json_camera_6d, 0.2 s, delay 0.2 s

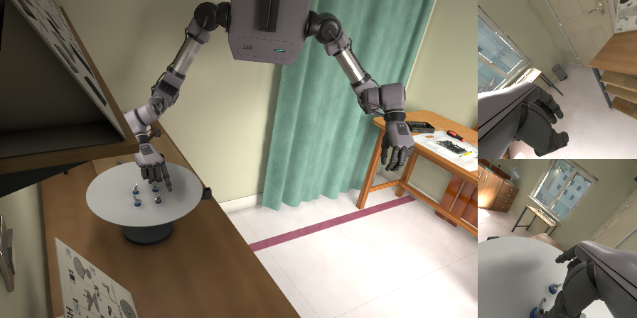R -259 83 1163, 9 95 28, 61 17 -78, 71, tips 12 -12 123, 26 103 125, 5 44 74, -11 40 66, -27 38 59. L 477 16 1154, -9 86 50, -15 -51 85, 23, tips 15 -28 124, 22 -66 125, 5 -65 125, -11 -40 66, -27 -38 60. Base. Camera 857, 9 -86 -50
{"right": {"position": [-0.259, 0.083, 1.163], "rotation": [0.790, -0.242, 0.564, 0.607, 0.172, -0.776], "gripper": 0.071, "thumb": [0.012, -0.012, 0.123], "index": [0.026, 0.103, 0.125], "middle": [0.005, 0.044, 0.074], "ring": [-0.011, 0.040, 0.066], "little": [-0.027, 0.038, 0.059]}, "left": {"position": [0.477, 0.016, 1.154], "rotation": [-0.985, 0.000, -0.174, -0.150, -0.509, 0.848], "gripper": 0.023, "thumb": [0.015, -0.028, 0.124], "index": [0.022, -0.066, 0.125], "middle": [0.005, -0.065, 0.125], "ring": [-0.011, -0.040, 0.066], "little": [-0.027, -0.038, 0.060]}, "base": [0.000, 0.000, 0.000]}

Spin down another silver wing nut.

{"right": {"position": [-0.231, 0.084, 1.155], "rotation": [0.790, -0.245, 0.562, 0.606, 0.171, -0.777], "gripper": 0.071, "thumb": [0.015, -0.013, 0.123], "index": [0.026, 0.105, 0.124], "middle": [0.005, 0.044, 0.074], "ring": [-0.012, 0.040, 0.065], "little": [-0.027, 0.038, 0.059]}, "left": {"position": [0.477, 0.016, 1.153], "rotation": [-0.985, 0.001, -0.174, -0.150, -0.508, 0.848], "gripper": 0.023, "thumb": [0.015, -0.028, 0.124], "index": [0.022, -0.066, 0.125], "middle": [0.005, -0.065, 0.125], "ring": [-0.012, -0.040, 0.066], "little": [-0.027, -0.038, 0.060]}, "base": [0.000, 0.000, 0.000]}
